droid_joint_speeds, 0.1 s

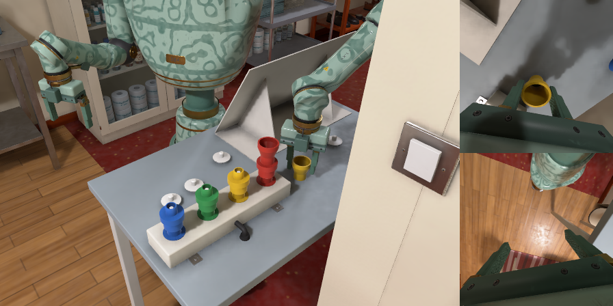R joints 2 -2 3 118 69 -160 67, 332 -250 84, 0 0 -100, 0 100 0, 110. L joints 58 79 -106 115 71 -58 64, 258 399 36, 0 0 -100, 3 100 0, 49. Torso joints 439. Base. Camera 1072 511 675, -75 -28 -60, -35 94 -1

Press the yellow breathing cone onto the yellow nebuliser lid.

[0.00, 0.00, 0.00, 0.00, 0.00, 0.00, 0.00, 0.00, 0.00, 0.00, 0.00, 0.00, 0.00, 0.00, 0.00, 0.72, 0.000, 0.000, 0.000, 0.00]
